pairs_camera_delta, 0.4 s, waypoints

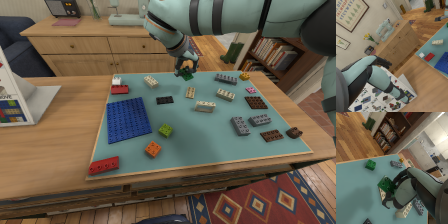R 64 -134 450, -4 63 77, 92 -28 28, 13, tips 14 20 91, 14 56 92, 5 36 61. L -322 -163 127, -5 64 77, 14 77 -62, 81, tips 13 10 103, 18 -89 104, 3 -90 105. Base. Head -9 32. Camera 343, 5 -63 -77

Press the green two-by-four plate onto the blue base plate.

R: position x=-143 y=+60 z=-50 rotation rx=-0.2 ry=+3.1 rz=+4.0 grip=-1 thumb thumb_x=+0 thumb_y=+1 thumb_z=+0 index index_x=+0 index_y=-1 index_z=-1 middle middle_x=+0 middle_y=+0 middle_z=+0 | L: position x=+0 y=+0 z=+0 rotation rx=+0.0 ry=-0.1 rz=+0.1 | base forward=+0 left=+0 turn_left=+0.0
